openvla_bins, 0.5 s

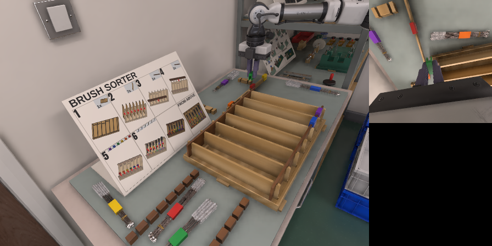R 276 -199 868, 9 81 58, 75 33 -57, 12. Base. Camera 1308, -10 -81 -58

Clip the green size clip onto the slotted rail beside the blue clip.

148 175 58 128 128 127 0 128 128 128
